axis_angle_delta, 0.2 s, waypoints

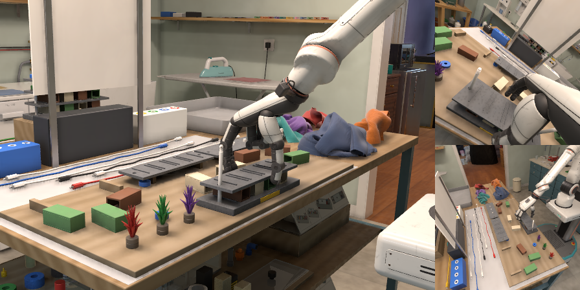R 520 55 921, 1 0 -100, 100 -1 1, 101, tips 21 5 177, 34 128 178, 9 127 178, -14 56 91, -31 55 84. Base. Camera -74 975 1233, 59 -78 -23, -79 -61 3

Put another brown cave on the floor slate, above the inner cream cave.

position: 0.0 0.0 0.0; rotation: -0.28 0.48 0.83 0.2; gripper: 10.2; thumb: 0.0 0.0 0.0; index: 0.0 0.0 0.0; middle: 0.0 0.0 0.0; ring: 0.0 0.0 0.2; little: 0.0 0.0 0.0
base: 0.0 0.0 0.0
